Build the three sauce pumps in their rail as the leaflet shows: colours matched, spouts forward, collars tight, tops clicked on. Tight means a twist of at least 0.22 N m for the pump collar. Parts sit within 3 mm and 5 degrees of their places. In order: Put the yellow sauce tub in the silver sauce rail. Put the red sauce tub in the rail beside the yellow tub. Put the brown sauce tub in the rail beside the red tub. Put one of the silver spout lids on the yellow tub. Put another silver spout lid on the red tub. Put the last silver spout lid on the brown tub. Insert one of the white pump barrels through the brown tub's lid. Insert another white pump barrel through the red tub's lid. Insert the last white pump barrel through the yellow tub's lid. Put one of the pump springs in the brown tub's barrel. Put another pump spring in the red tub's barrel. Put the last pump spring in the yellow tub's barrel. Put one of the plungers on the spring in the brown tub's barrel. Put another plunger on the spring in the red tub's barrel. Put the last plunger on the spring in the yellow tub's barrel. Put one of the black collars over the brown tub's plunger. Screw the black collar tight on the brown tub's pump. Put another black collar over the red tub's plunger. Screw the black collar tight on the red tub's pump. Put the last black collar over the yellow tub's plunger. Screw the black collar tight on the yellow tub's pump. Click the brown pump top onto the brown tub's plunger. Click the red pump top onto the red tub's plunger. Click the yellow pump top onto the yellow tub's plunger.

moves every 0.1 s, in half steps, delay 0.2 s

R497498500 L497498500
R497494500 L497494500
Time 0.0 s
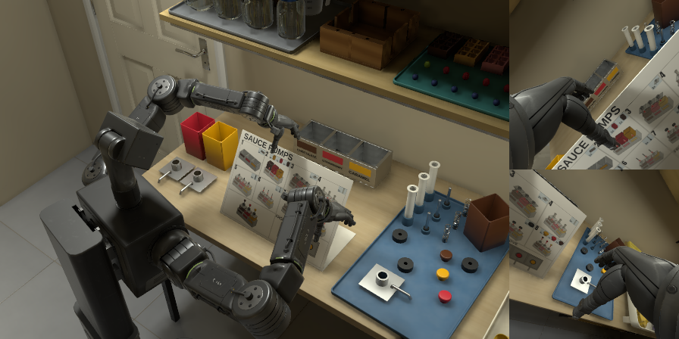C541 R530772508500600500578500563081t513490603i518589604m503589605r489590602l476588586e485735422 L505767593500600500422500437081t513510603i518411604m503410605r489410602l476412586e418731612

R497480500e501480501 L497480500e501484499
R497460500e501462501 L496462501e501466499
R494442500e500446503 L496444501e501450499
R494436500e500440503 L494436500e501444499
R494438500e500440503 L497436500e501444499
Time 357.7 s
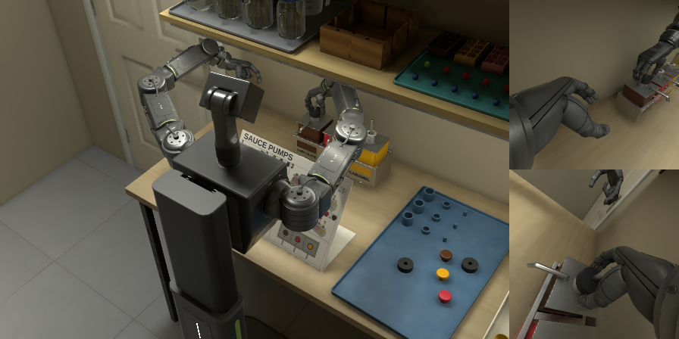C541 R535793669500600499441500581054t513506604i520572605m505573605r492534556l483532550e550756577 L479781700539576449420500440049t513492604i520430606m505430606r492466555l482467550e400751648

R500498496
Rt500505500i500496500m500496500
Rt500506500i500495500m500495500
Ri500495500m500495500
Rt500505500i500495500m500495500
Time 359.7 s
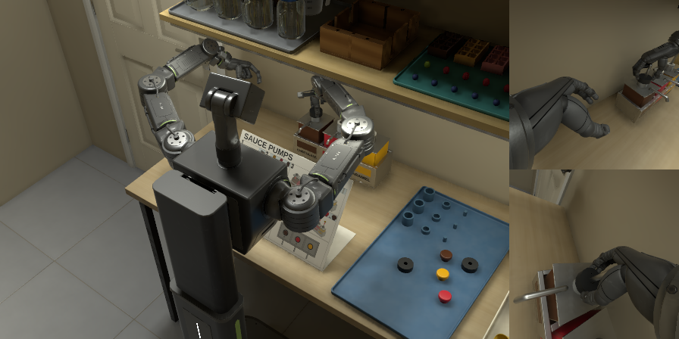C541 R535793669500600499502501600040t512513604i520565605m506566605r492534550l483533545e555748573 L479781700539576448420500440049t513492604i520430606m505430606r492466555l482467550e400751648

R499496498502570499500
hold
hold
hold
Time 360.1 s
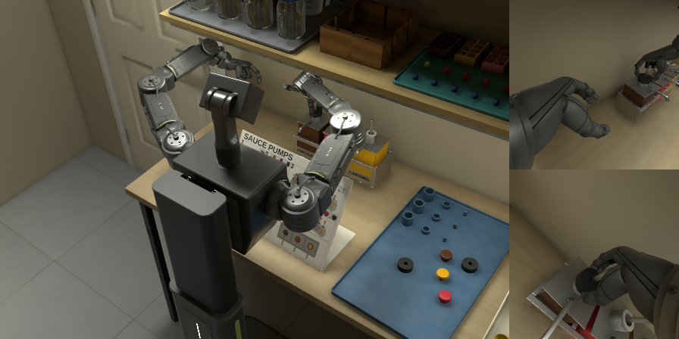C541 R535793670500600500556500583040t512513604i520565605m505565605r492534548l482533543e548746578 L479781700539576448420500440049t513492604i520430606m505430606r492466555l482467550e400751648

R500496496
Rt502514498i499493499m499494499r500501499l500501500
Rt501507499i500497499m500497499r500501500
Rt500499500i500501500m501500500r500499500l500499500
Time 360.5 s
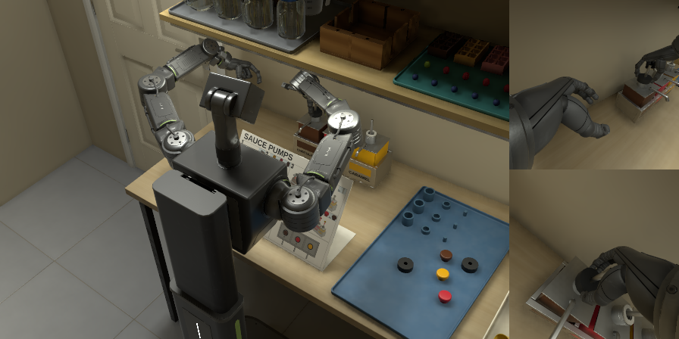C541 R535793669500600500561500579040t512513604i520565605m505565605r491534548l482534543e547747578 L479781700539577449420500440049t513492604i520430606m505430606r492466555l482467550e400751648

Rm501501500r500499500l500499500
Rt500498500i500501500m500501500
Rt500498500i500502500m500502500
Rt500496500i500504500m500504500
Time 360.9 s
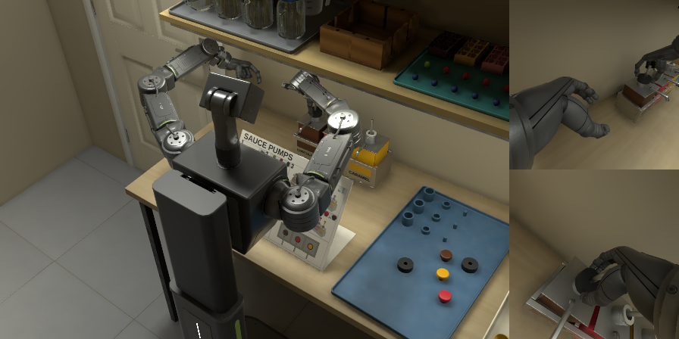C541 R535793670500600500561500579043t512511604i520567605m506567606r492534548l482533543e547747578 L479781700539576448420500440049t513492604i520430606m505430606r492466555l482467550e400751648

Rt501495500i500505500m500505500r500500502l501499502
Rr500500504l501500504
Rl500500503
Rr500500502l500500502
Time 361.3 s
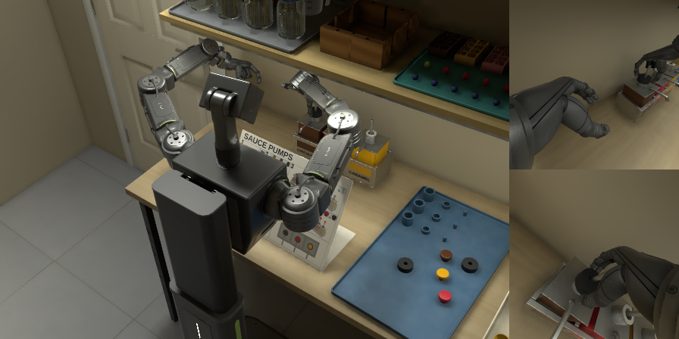C541 R535793670500600500561500579052t512507604i520571605m506572606r492534549l482533544e547747578 L479781700539576449420500440049t513492604i520430606m505430606r492466555l482467550e400751648

R500500496500474500500r500500502l500500503
R502500496498440501500
R502500496498410501500r500500502
R503498494501394502500r500500502l500500501
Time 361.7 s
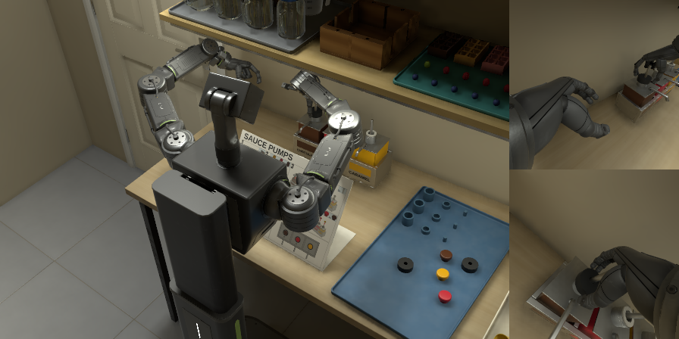C541 R535793670500600500555500584054t513506604i520572605m506573606r492534552l482533548e548747578 L479781700539576448420500440049t513492604i520430606m505430606r492466555l482467550e400751648

R503496494501390502500l500500501
R504496495504388502500t500501500r500500502
R502498496502390503500
R502500496502390503500e455518531 Le505500501
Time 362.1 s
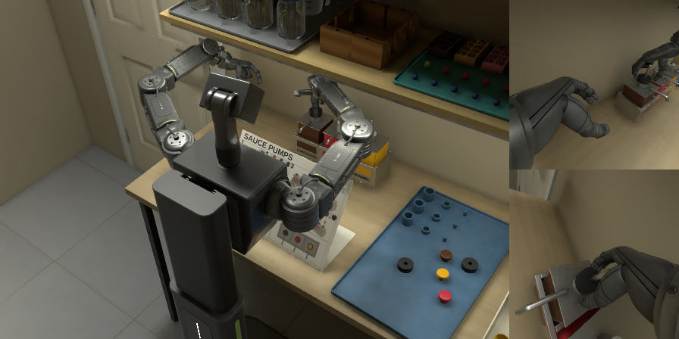C541 R535793669500600498498502600054t513506604i520572605m506573606r492534555l482533550e555752574 L479781700539577449420500440049t513492604i520430606m505430606r492466555l482467550e400751648

R500498496504414502500e449502535
hold
R500496496503480501500
hold
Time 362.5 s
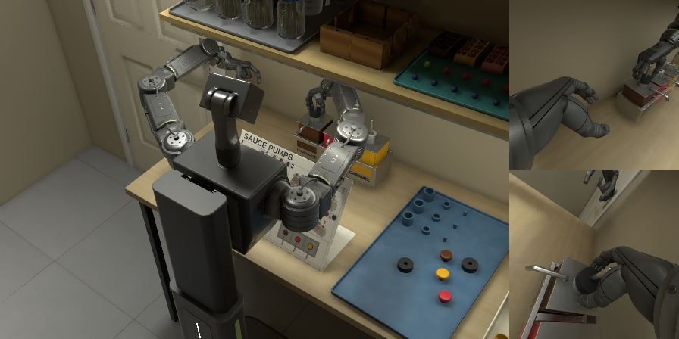C541 R535793669499600499444500583054t513506604i520572605m506573606r492534556l482533550e551756577 L479782700539576449420500440049t513492604i520430606m505430606r492466555l482467550e400751648

R499498494500498500500
hold
hold
R500498496t500505500i500496500m500496500
Rt500506500i500495500m500495500
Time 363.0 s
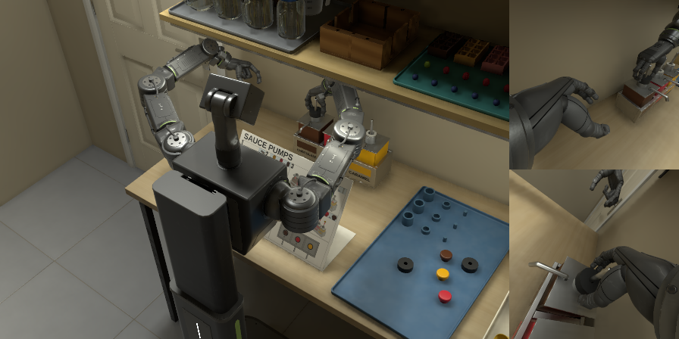C541 R535793669499600500440500580054t513506604i520572605m506573606r492534556l482533550e549755578 L479781700539577449420500440049t513492604i520430606m505430606r492466555l482467550e400751648

Ri500495500m500495500
Rt500504500i500495500m500495500
Rt500504500i500495500m500495500
Rt499500500i499500500m500500499
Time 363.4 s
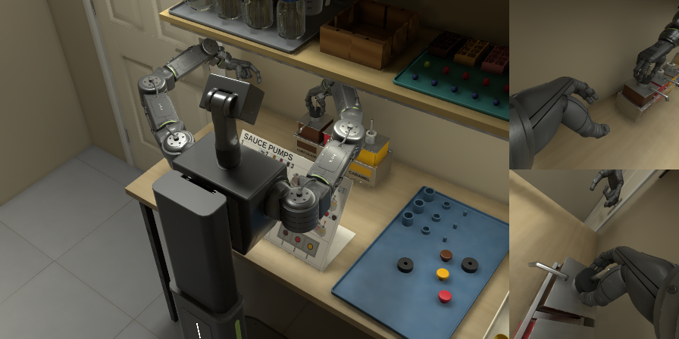C541 R535793669499600499440500580044t513512604i520568605m505568606r492534556l482533550e549755578 L479781700539576448420500440049t513492604i520430606m505430606r492466555l482467550e400751648

Rt500505500i499498500m500498499r500500499
Rt501511499i499496500m500495499r500500498l500500498
Rt501516498i500492499m500492499r500500497l501500498
hold
R500500496500510500500t501515497i499491498m500491498r500500498l501500498
R500500496500544500500r500500498
R500502496500576500500t502516497i499492499r500500498l500500498
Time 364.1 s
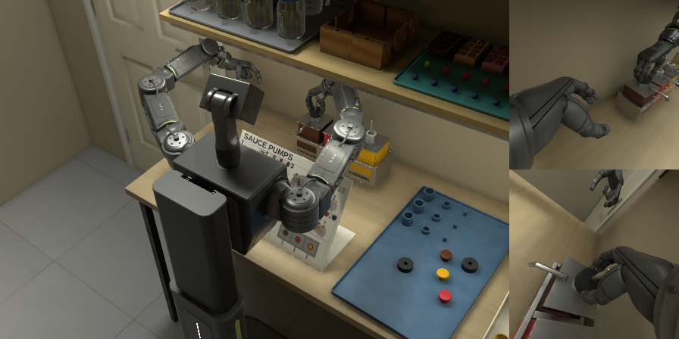C541 R535793669499600499440500580040t513514605i520566606m505566605r492534553l483533548e549755578 L479781700539576449420500440049t513492604i520430606m505430606r492466555l482467550e400751648

R500502496502598499500r500500498l500500498
R498502497502606499500
R498502497500610500500r500500498l500500498e489450502
R498502497501612502500 Le504504502
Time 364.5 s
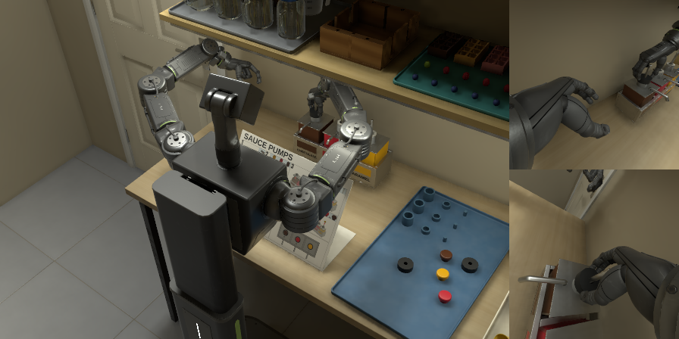C541 R535793669500600499471501596039t512514604i520565605m506566605r492534551l483533546e555753574 L479781700539576449420500440049t513492604i520430606m505430606r492466555l482467550e400751648

R501502497500612500500e452478528
R501502497502600499500r500501498l500501499e445496532
R501502497502568499500e456506528
R501500497500536500500e472506516
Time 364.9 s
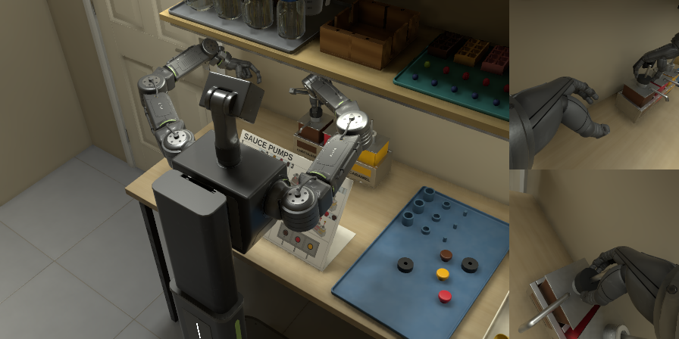C541 R535793669499600499534501594039t512514604i520565605m506565605r492534549l482533544e552745575 L479781700539577449420500440049t513492604i520430606m505430606r492466555l482467550e400752648

hold
hold
hold
Rt503514498i499493499m499494499r500501500l500501500
